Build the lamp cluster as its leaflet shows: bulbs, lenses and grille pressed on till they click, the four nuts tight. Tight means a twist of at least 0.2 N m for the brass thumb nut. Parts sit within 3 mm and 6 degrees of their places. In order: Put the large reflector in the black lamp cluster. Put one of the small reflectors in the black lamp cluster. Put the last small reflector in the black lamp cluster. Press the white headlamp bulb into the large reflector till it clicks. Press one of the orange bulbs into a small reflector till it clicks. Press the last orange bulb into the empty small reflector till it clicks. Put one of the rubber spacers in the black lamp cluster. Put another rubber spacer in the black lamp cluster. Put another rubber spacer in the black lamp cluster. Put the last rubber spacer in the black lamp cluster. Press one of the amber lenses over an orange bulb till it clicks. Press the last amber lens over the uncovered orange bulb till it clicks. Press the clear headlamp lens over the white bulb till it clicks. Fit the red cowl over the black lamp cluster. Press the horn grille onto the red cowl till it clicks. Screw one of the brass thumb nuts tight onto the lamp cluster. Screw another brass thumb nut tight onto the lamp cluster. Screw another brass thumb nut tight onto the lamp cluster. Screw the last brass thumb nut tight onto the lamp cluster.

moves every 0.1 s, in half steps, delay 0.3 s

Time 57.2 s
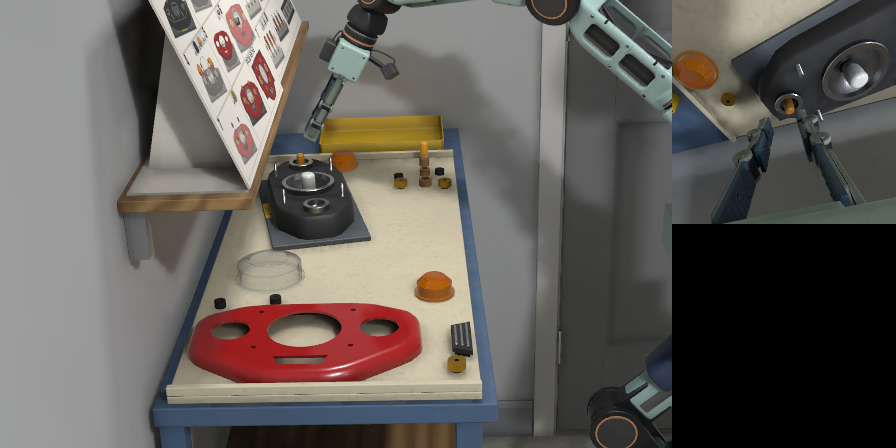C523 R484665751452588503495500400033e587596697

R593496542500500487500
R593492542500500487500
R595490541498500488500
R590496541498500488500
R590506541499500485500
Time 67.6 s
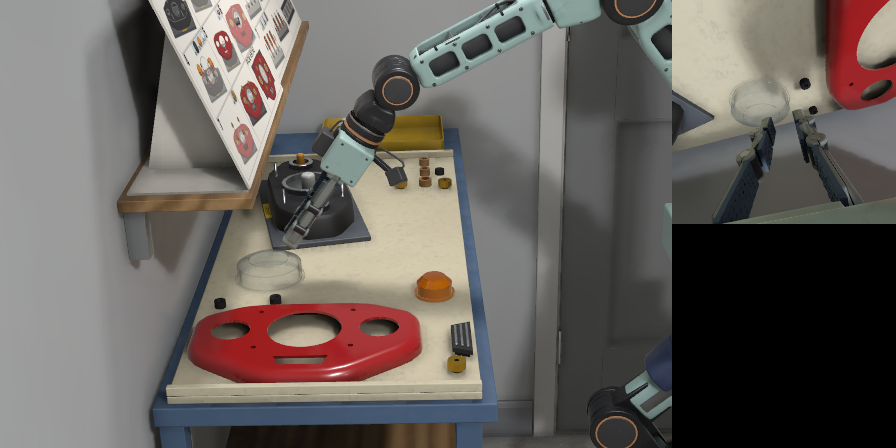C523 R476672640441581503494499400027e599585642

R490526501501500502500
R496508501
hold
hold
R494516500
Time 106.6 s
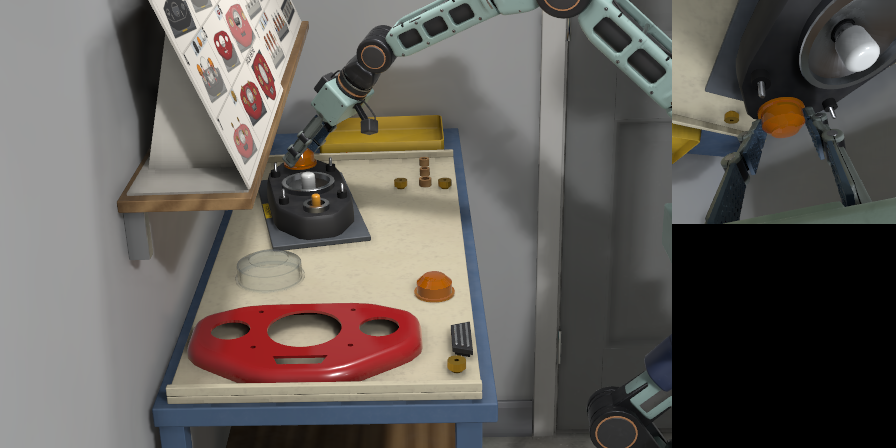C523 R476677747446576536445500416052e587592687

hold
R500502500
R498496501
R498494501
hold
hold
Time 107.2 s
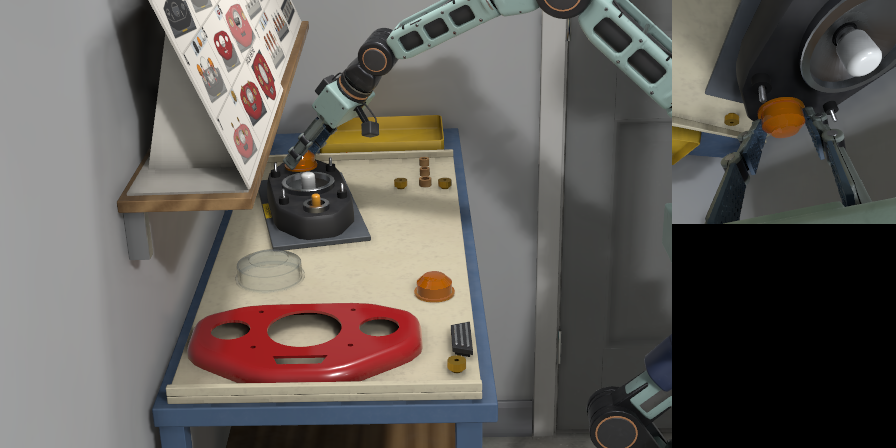C523 R476677747445576536445500416052e587592687

R498494501500500500514
R498494501500500500510
hold
hold
hold
hold
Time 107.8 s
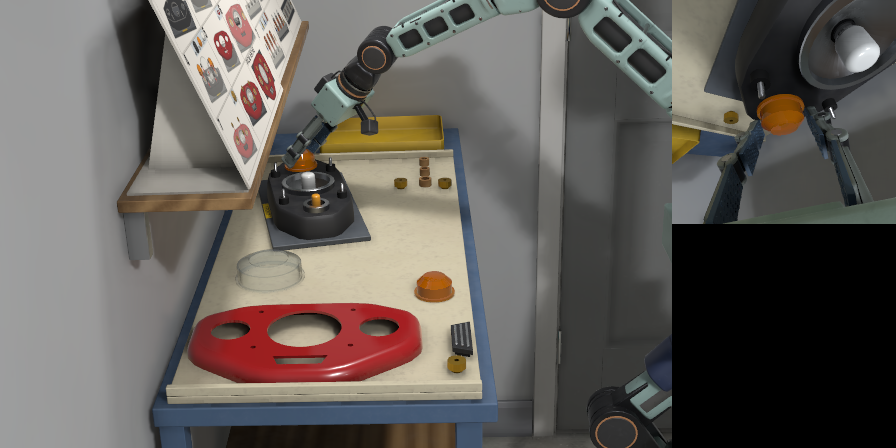C523 R476676747445576535445500416063e587592687

R509478495
R515456488500500500503
R523452473499500498500
R527470455496500495506
R537482428496500493500
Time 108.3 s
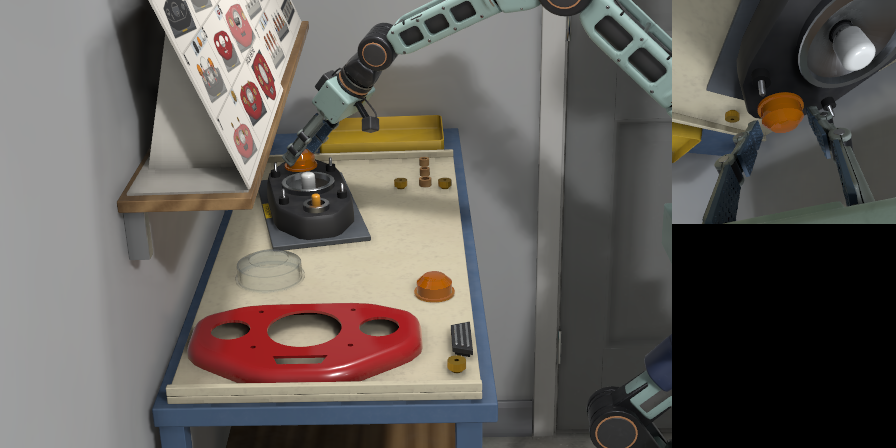C523 R477674746446576535445500416062e588591686

R545486408495500491503
R548494399494500489500
R547502397494502489503
R547506397494502489500
R547506397492500490500
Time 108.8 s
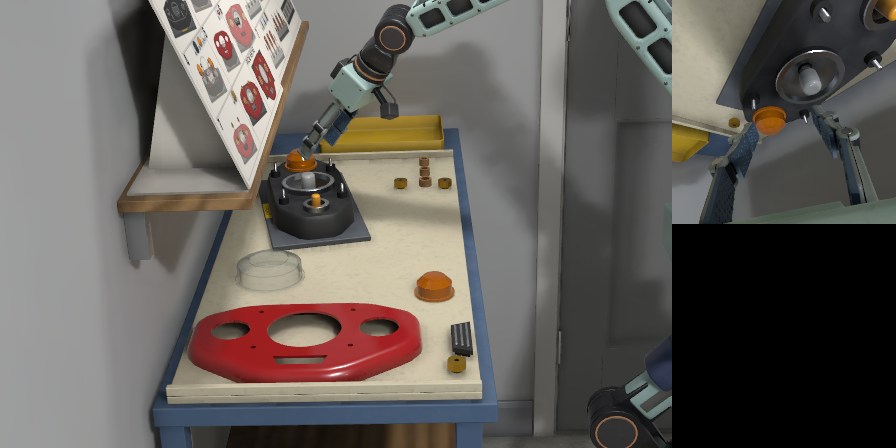C523 R486667729449580533446500416073e597582678

R549506396492500490500
R547506397494500489500
R546506395494500487500
R547504397492500488505
R548502399492500490500
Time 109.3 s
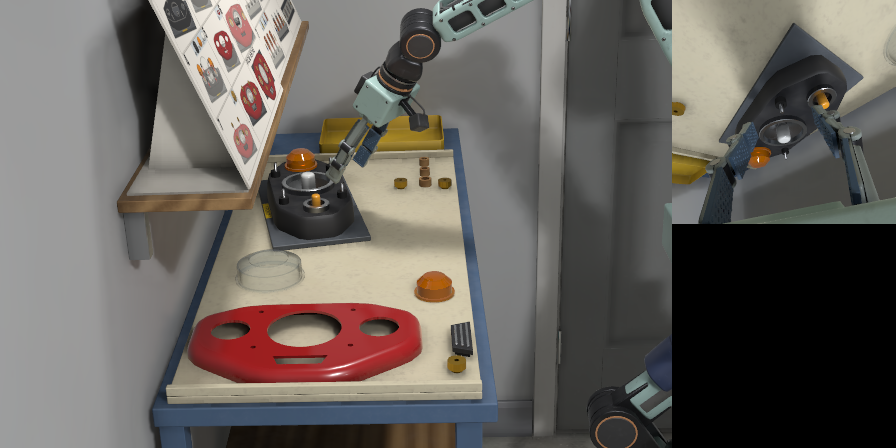C523 R500668701456586528445499416076e608575666

R549500396494500489500
R547496397494500489497
R548496399492500488500
R547496397492500490500
R547502397492500490500
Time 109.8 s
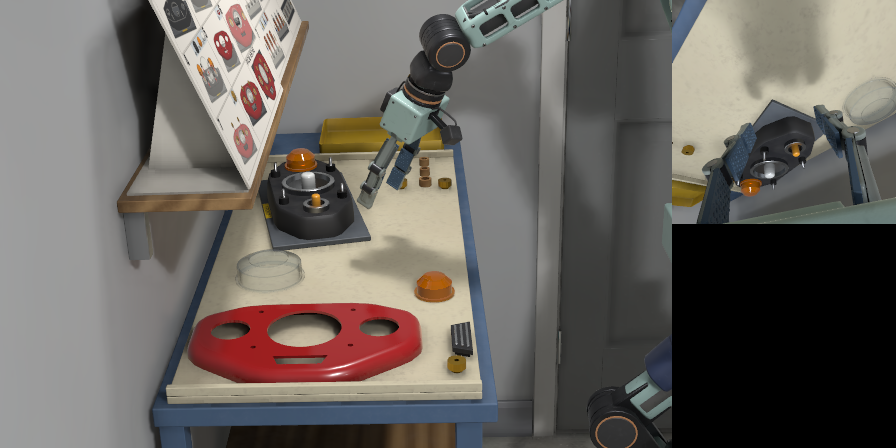C523 R513669673465591523445500416081e617571660

R547508397494500489500
R546514400494500489500
R540524412492500490500
R533532425493500492500
R517542458496500495500
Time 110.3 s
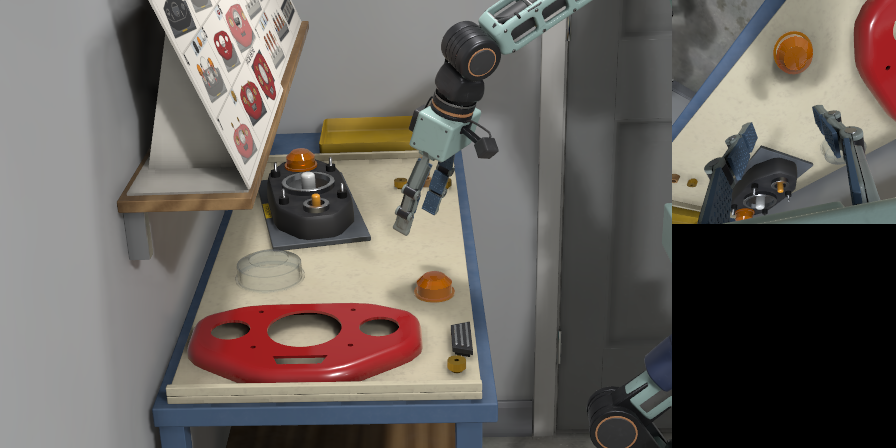C523 R524669648472594518445499416078e622570656

R504546486
R498530501
hold
hold
hold
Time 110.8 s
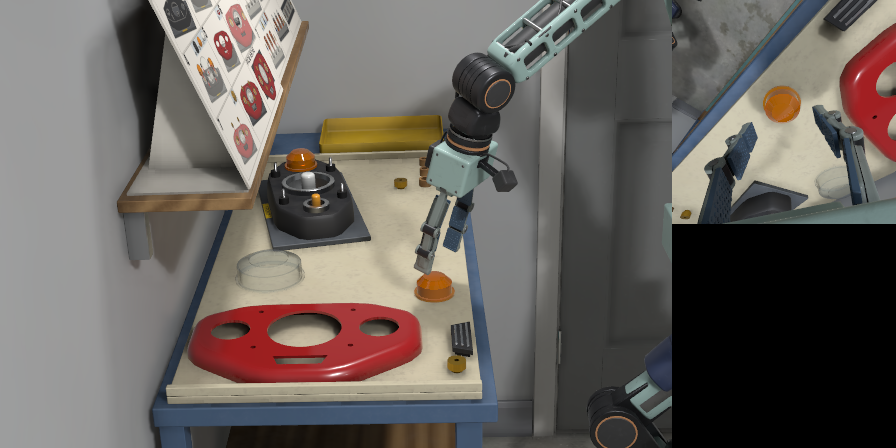C523 R531679632478596514445500416078e620572651

hold
R496516501
R495534504
R495544504
R495542504
R495532504
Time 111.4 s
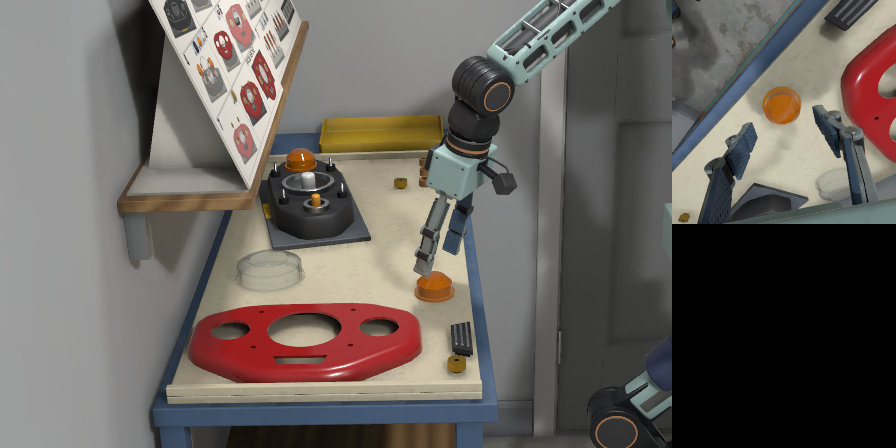C523 R531680632477596514445499416078e618572650

R497522503
hold
hold
hold
R500500500499500498464
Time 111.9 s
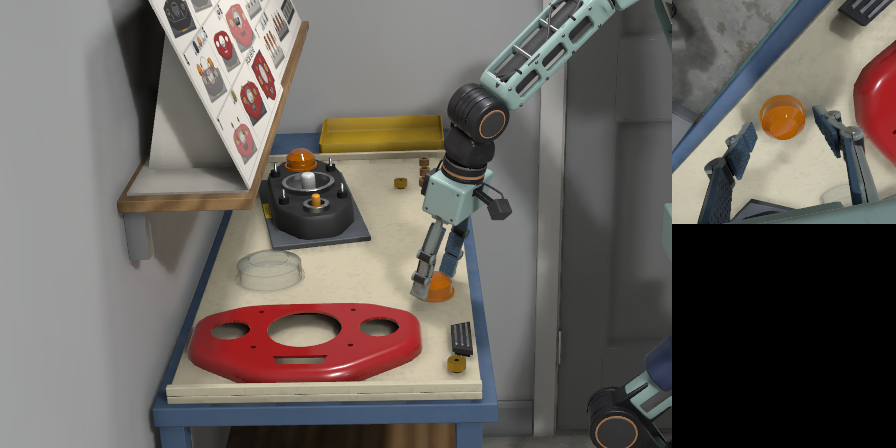C523 R529690633477596514445499416078e614575648

hold
hold
hold
hold
hold
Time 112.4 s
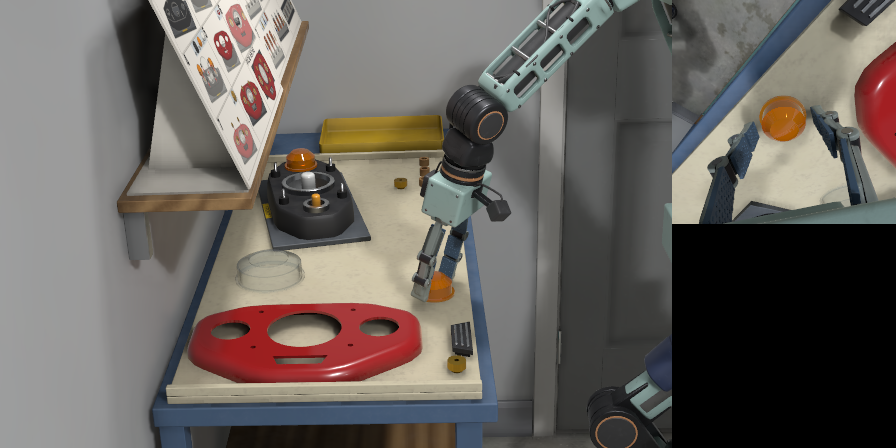C523 R529690634478597514445499416068e613575648

hold
hold
R502492499
R503474497
R503470497
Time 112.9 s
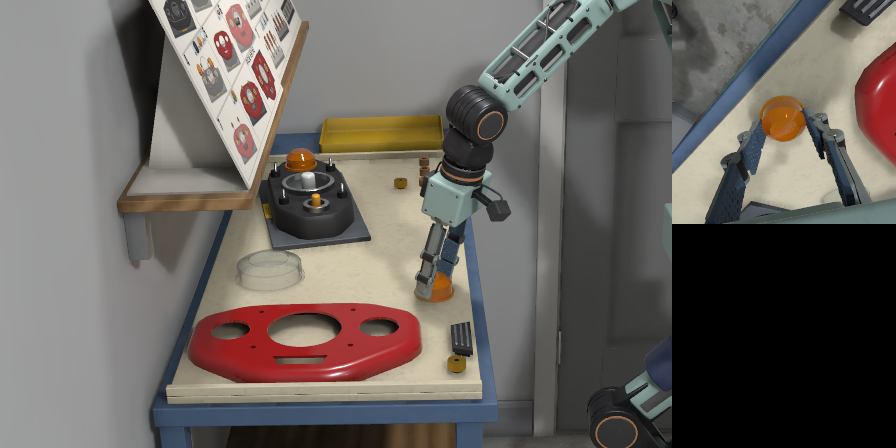C523 R529690633478597514445499416052e613575648

hold
R500498500
hold
hold
R493484511500498500500
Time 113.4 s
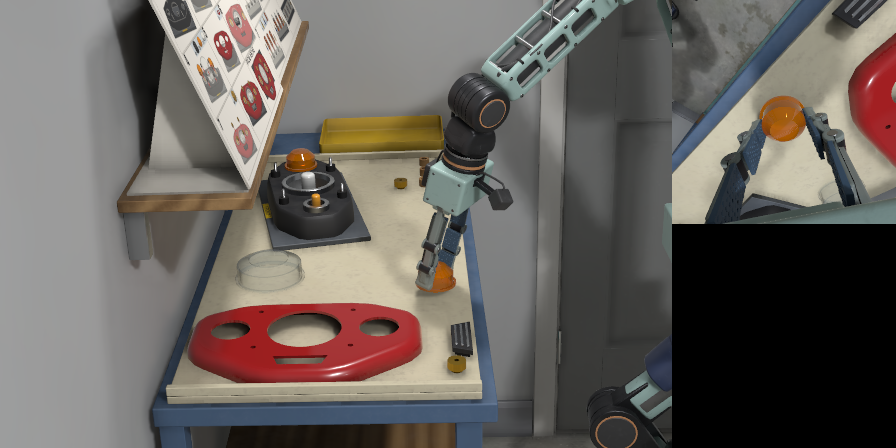C523 R530686633478597514445499416052e616574649

R481470525500494500500
R464464548500490500500
R449468568500490500500
R443474579500488500500
R439478582501488502500
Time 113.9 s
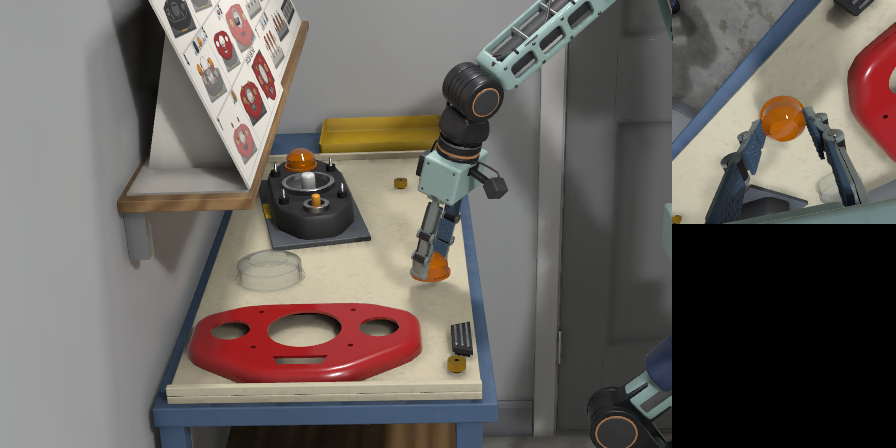C523 R527682637478597513448499415052e616573651

R438482583501488502500
R436484579500488500500
R436482579500488500500
R438480578501488502500
R438476578501486502500
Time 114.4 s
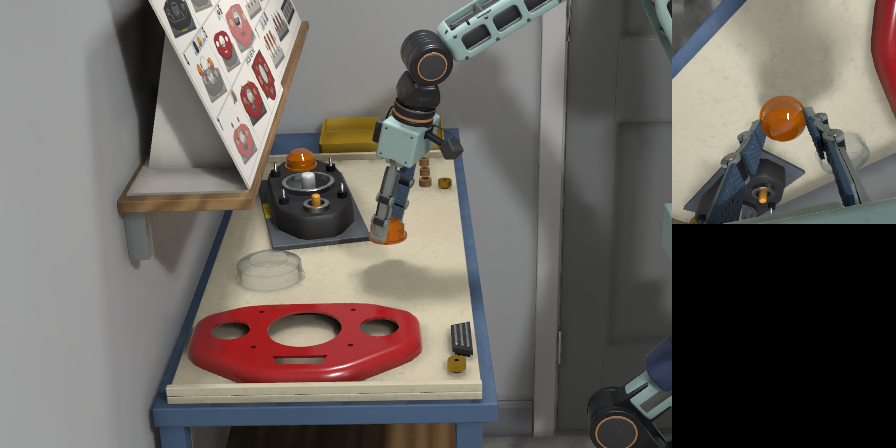C523 R511675659476597510458499409052e609575658

R436472579501486502500
R438476578501488502500
R441482580501488502500
R449498573501490502500
R460512562501492502500
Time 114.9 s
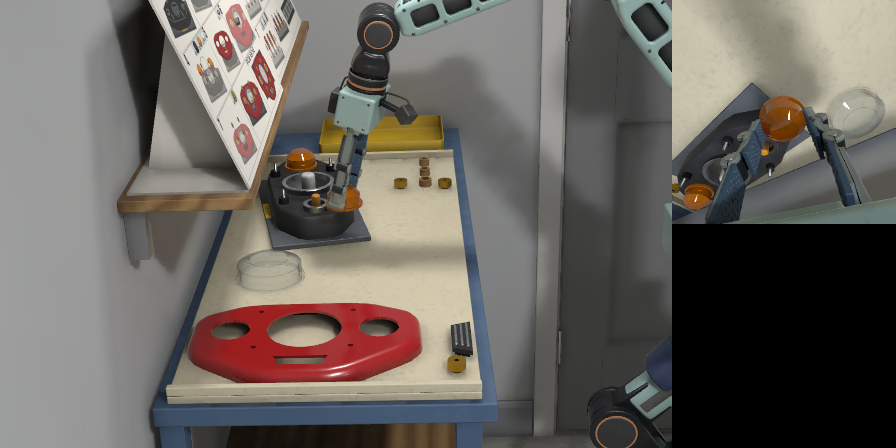C523 R494668680475597508469500405052e597581666

R477530538500494500500
R492536513
R498524501
R501508497
hold
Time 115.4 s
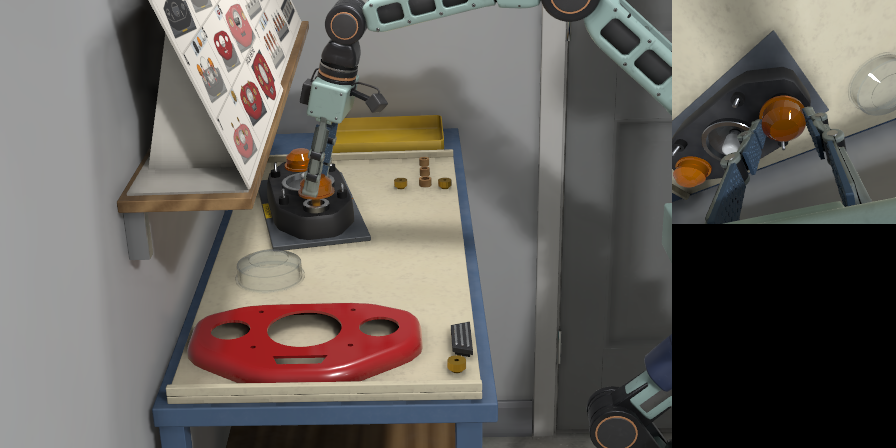C523 R483671695475597505477500403052e586591676

hold
R498508501
R498518501
R498522501
R500518500
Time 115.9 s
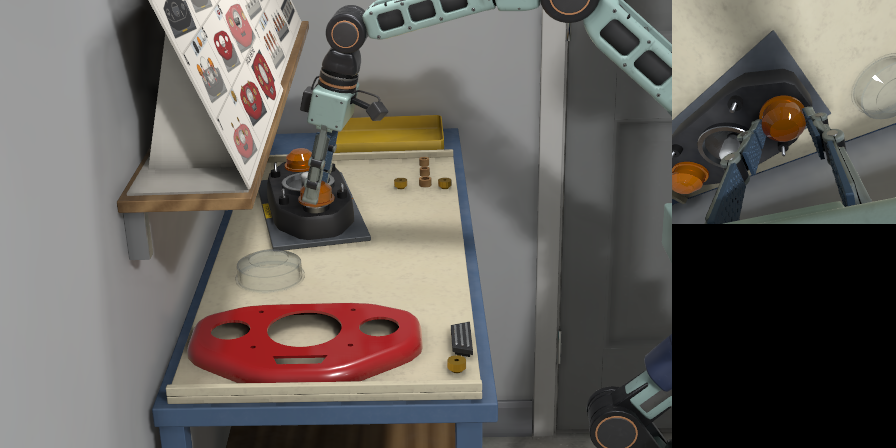C523 R483673695475597506477500403052e586591675

R500512500
R500510500
R500510500
hold
R500502500
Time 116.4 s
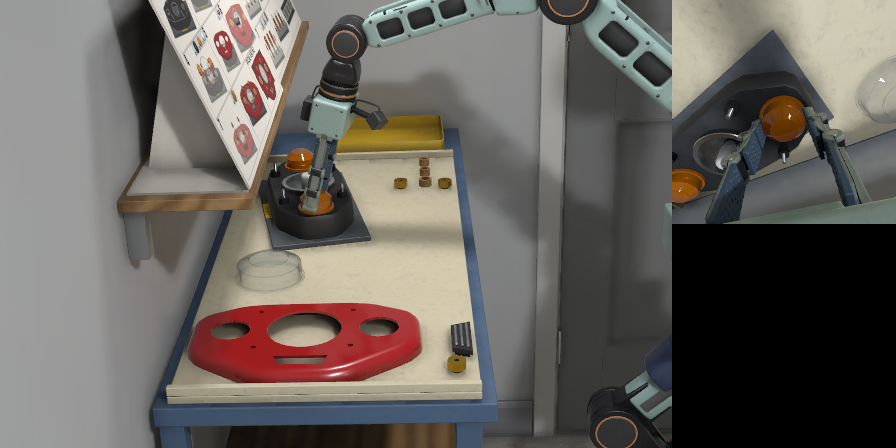C523 R483677695475597506477500403052e585592676

R500496500
R500494500
hold
hold
R500494500500500500514
R500494500500500500510
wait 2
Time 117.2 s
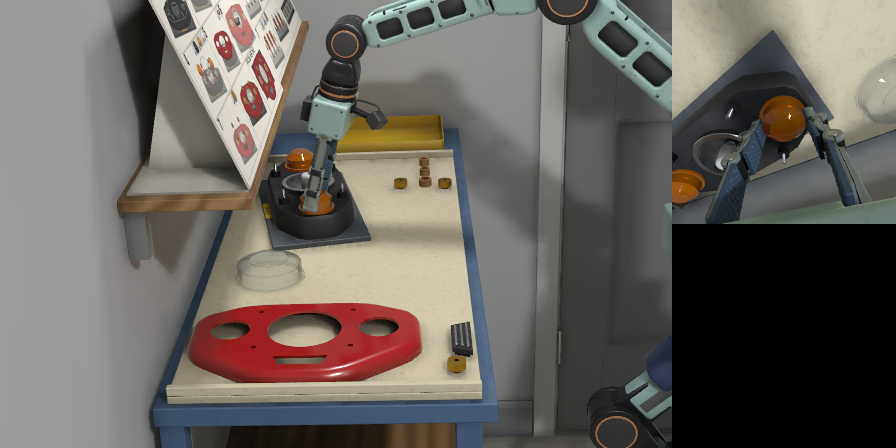C523 R483677695475597506477500403052e585592676

hold
R500502500
hold
hold
hold
R504478499
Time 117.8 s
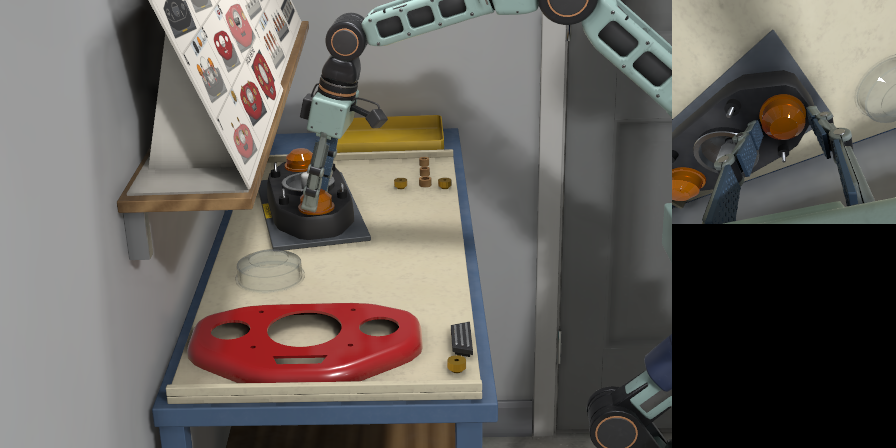C523 R483677695475597506477500403063e585592676

R505456496501500502519
R503450484501500504500
R497464467502500506540
R487482437503500509540
R479500414503500514540
R469516405503500516532
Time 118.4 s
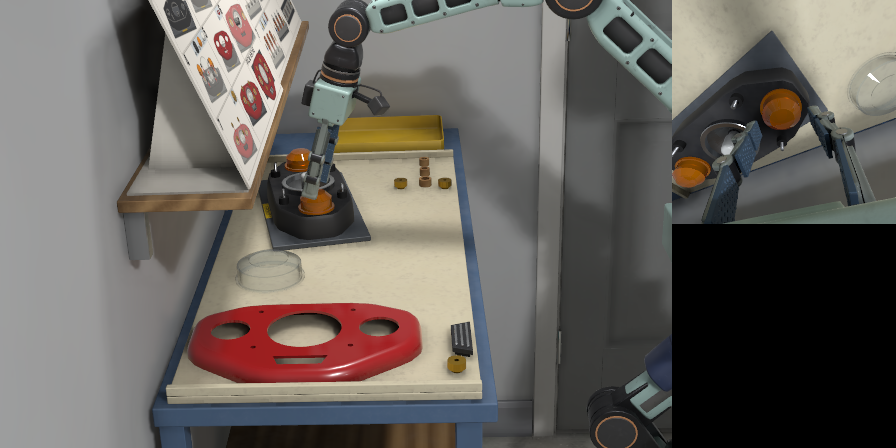C523 R484669694474596506477500403070e587590675

R463524405504500518500
R463520405504500518500
R466512406503498516500
R465518417503498516500
R465528440503500514500
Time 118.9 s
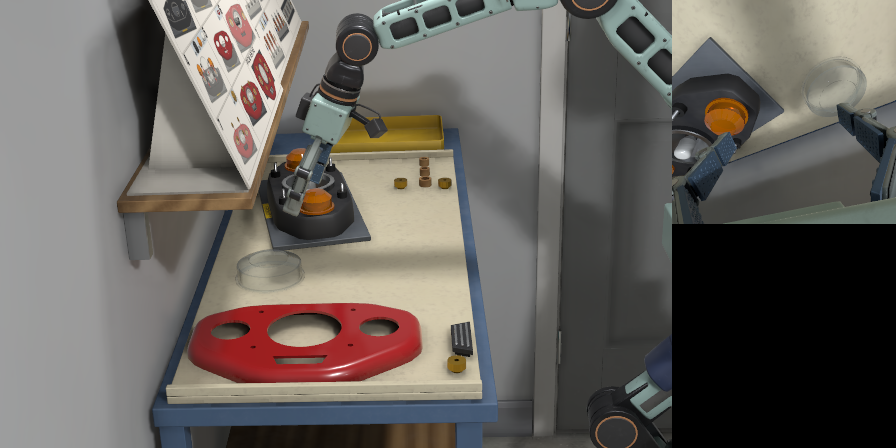C523 R477670672462592509477500403128e589588664

R474538467
R484540491
R492528503
hold
hold
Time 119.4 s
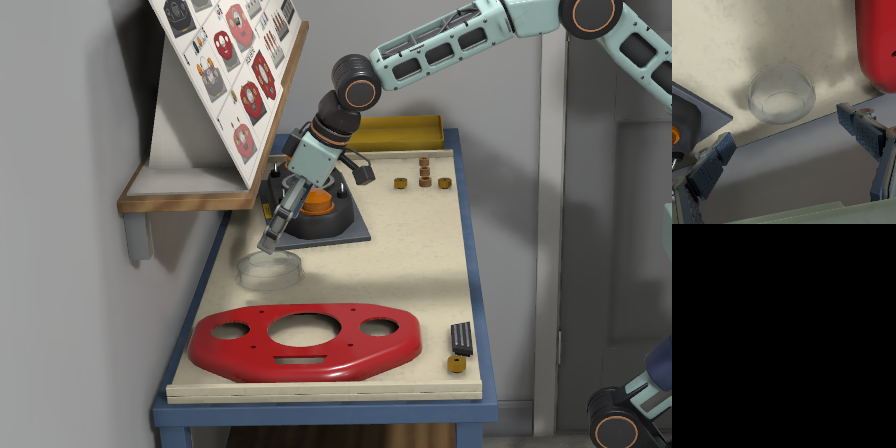C523 R468677653451587511477500403128e586593653

hold
R494518502
R489534504
R487542505
R489538504
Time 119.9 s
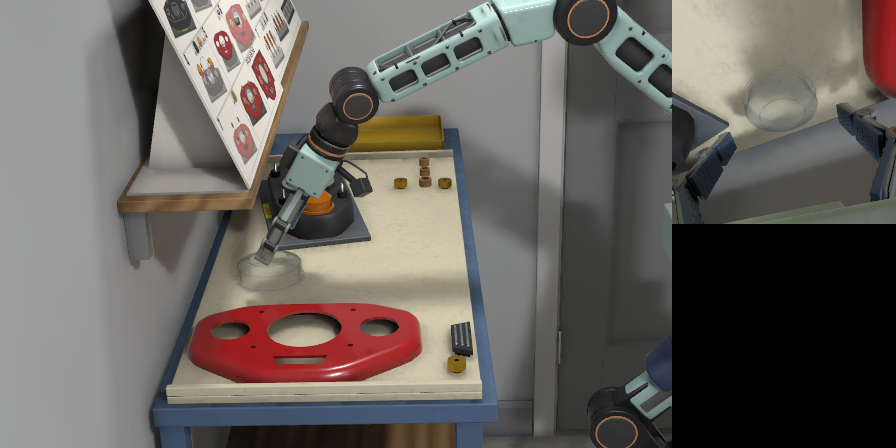C523 R467680653451586511477500403128e585594653

R492532501
R494522500
hold
R500502500
hold
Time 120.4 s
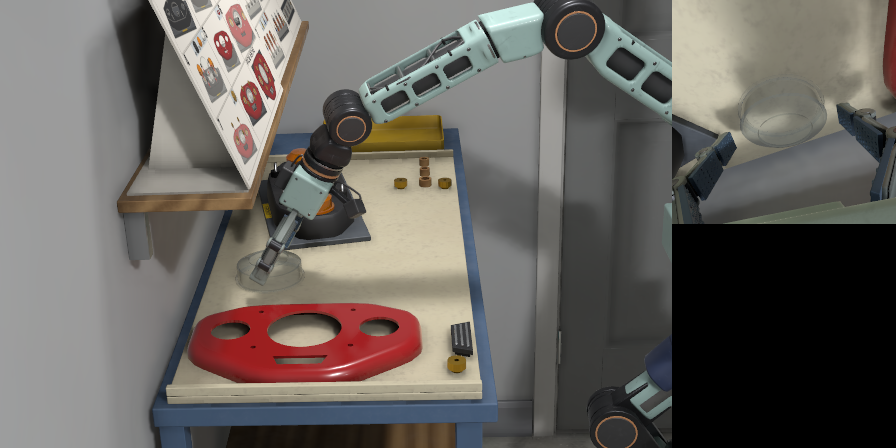C523 R464690654451587511477500403128e580599652

R500500500501500502464
hold
R500500500500500500500
hold
R500500500
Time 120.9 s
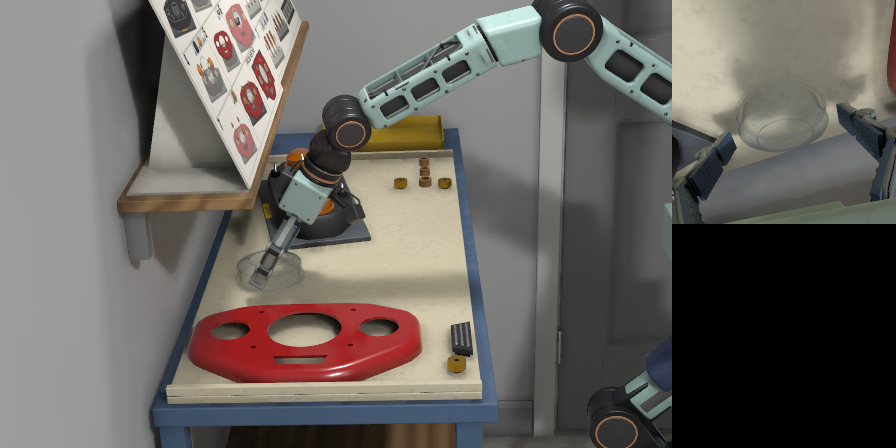C523 R464691654451586511477500403128e580600652

hold
hold
hold
R502490499
R508472497
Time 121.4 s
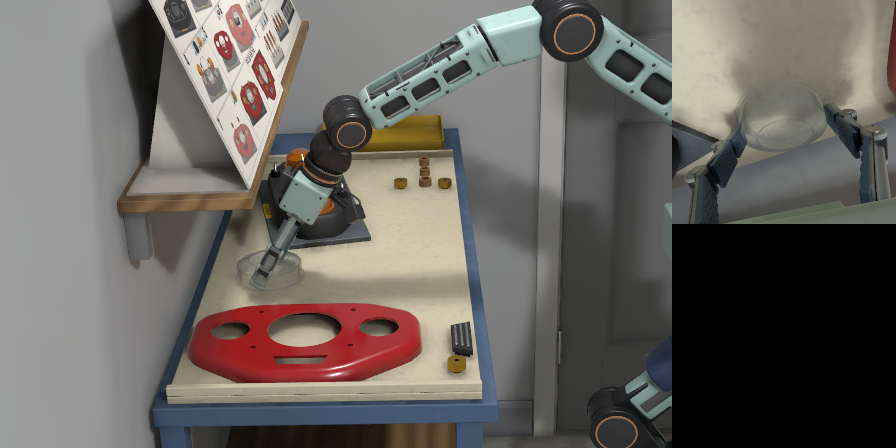C523 R464691654451586511477500403103e580600652

R508468497
R506482500
hold
hold
hold
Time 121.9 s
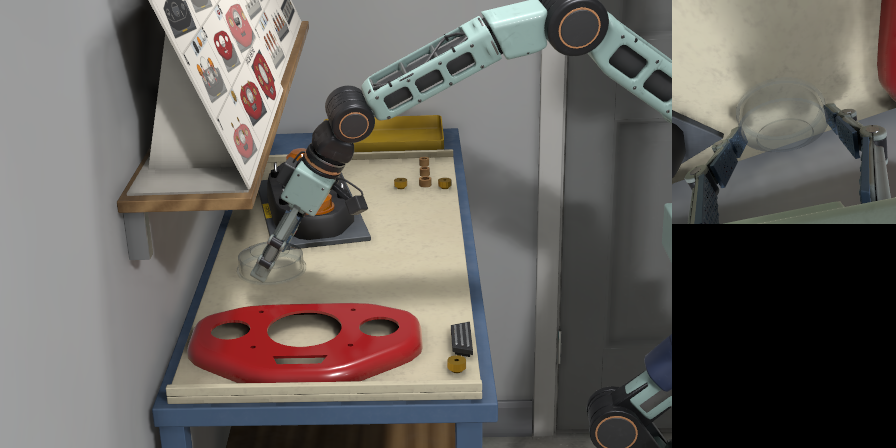C523 R465687654450586511477500403103e582597652

R505482515
R512462534
R521444561
R525442578
R528438588
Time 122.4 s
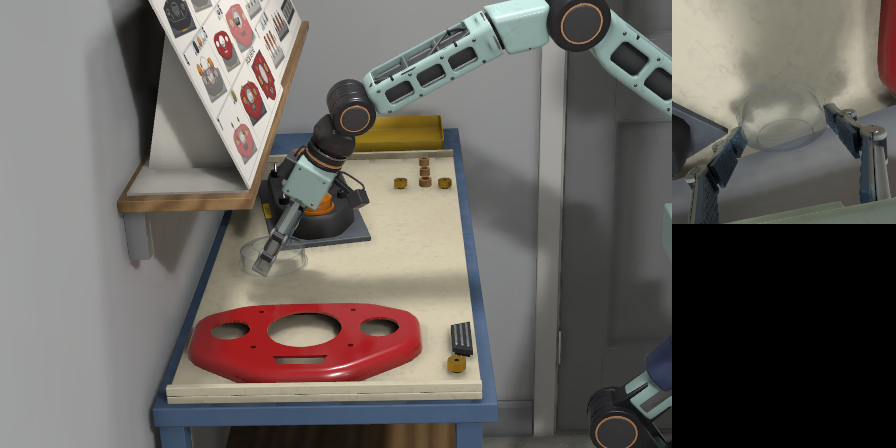C523 R466684656450586512477500403103e583596653

R531440591
R529454596
R523468604
R516484609
R512492608
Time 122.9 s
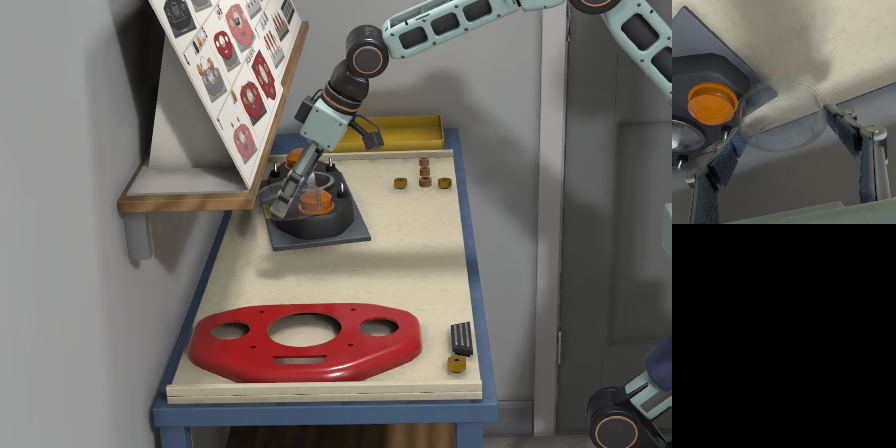C523 R474668678450586511477500403103e592586664

R509498611
R507506612
R508518597
R510530577
R507540544
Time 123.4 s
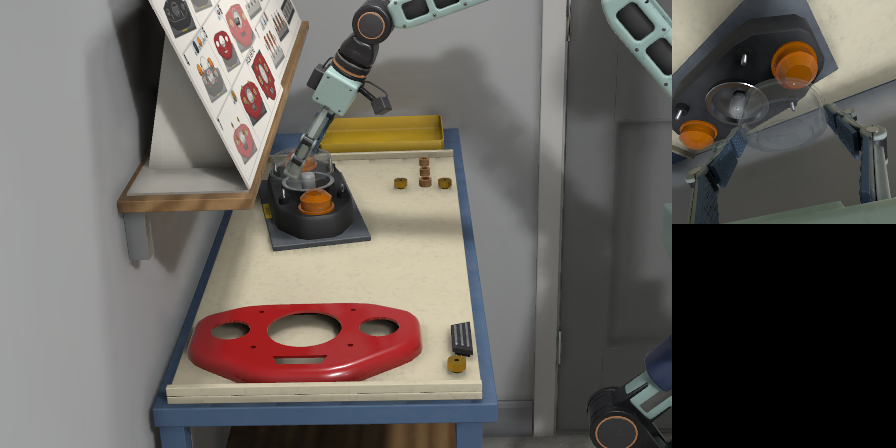C523 R478665708451586511477500403103e595584678

R503542514
R500528500
R500510500
hold
hold
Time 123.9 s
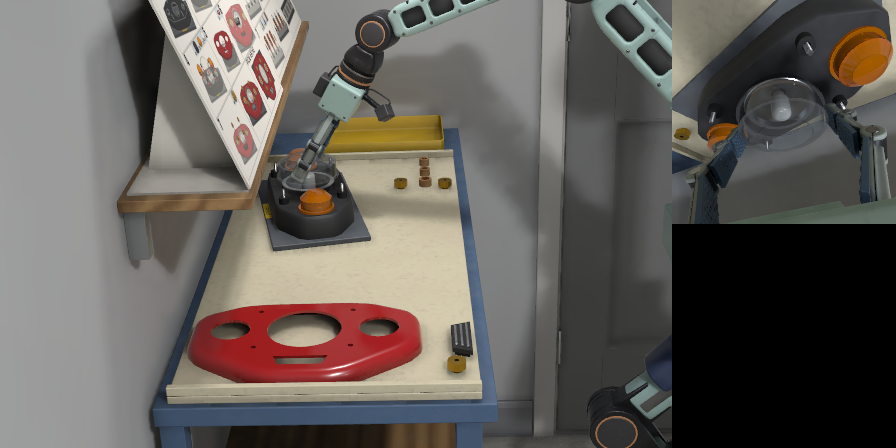C523 R479674721451586511477500403103e593587687

R500508500
R500518500
R500522500
R500516500
R500512500
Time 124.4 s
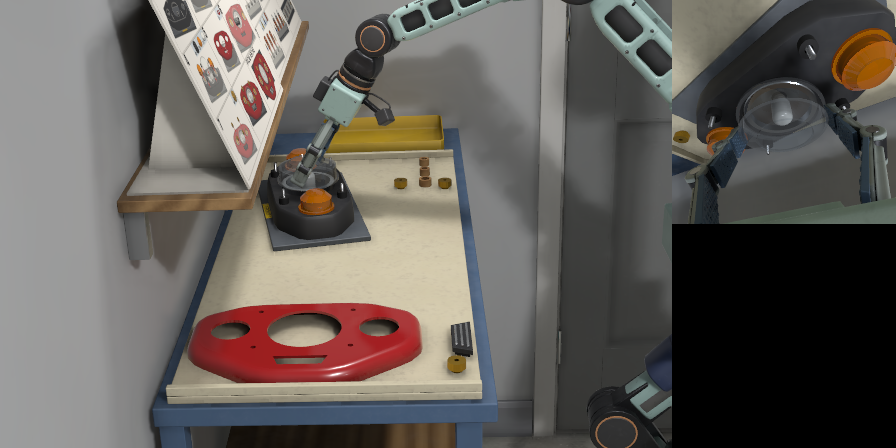C523 R479675722451586512477500403103e592588687

R500510500
hold
R500508500
R500502500
R500496500
R500494500
hold
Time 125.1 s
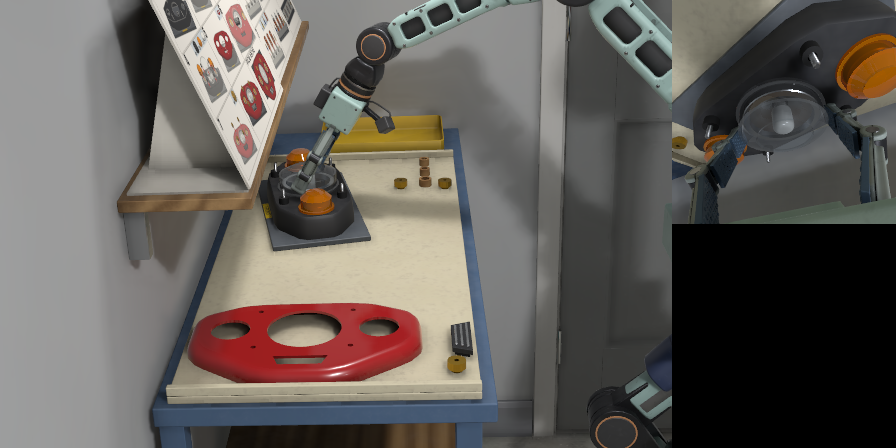C523 R479679722450586512477500403103e591588687

hold
R500494500500500500514
R500494500500500500510
hold
hold
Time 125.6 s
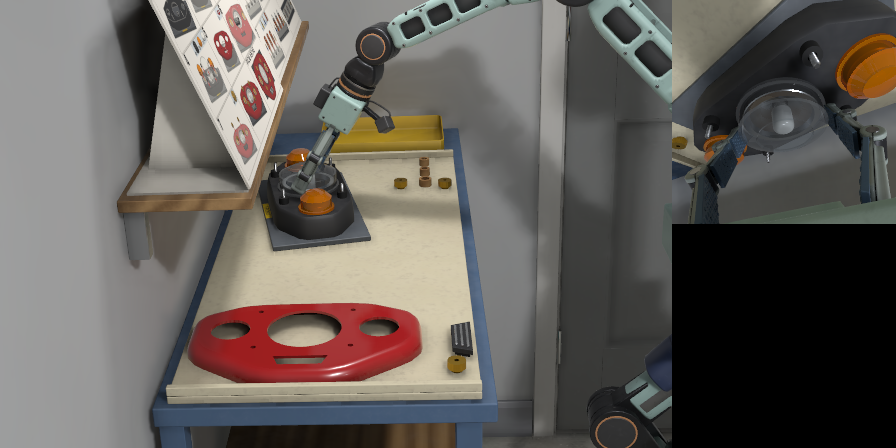C523 R479679722451586512477500403103e591588687

hold
hold
hold
R506478498
R513454494500500500482
R517446477499500503500
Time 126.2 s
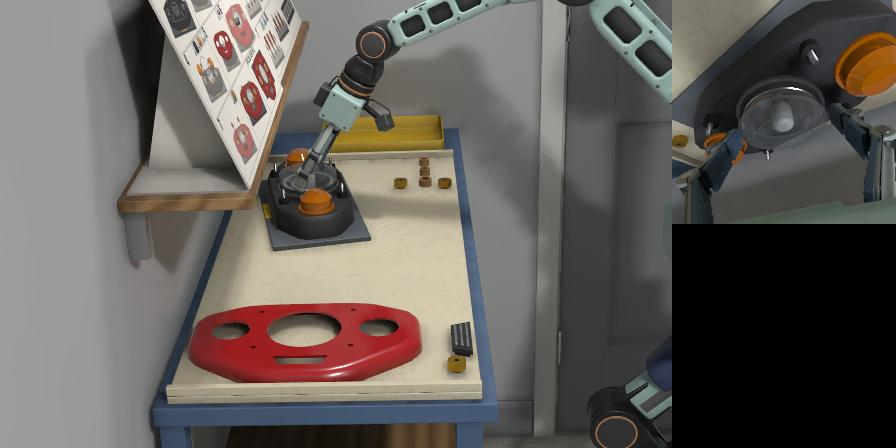C523 R479678722451586512477500403113e591588687

R517456456497498503465
R517468426495498504500
R518480405493498504469
R515492391493498504500
R513500390493498504481
